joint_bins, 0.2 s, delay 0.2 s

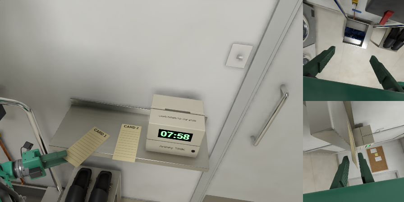R joints -49 4 7 49 48 137 159, 371 -155 0, 48 -87 0, 0 0 100, 26. L joints 17 -8 16 95 134 129 116, 394 358 23, 0 0 -100, 0 -100 0, 104. Torso joints 580. Base. Camera -86 -456 735, 75 3 -67, 11 -99 8

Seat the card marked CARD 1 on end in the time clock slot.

132 128 128 129 130 123 131 34 128 128 128 128 128 128 128 255 128 128 128 128
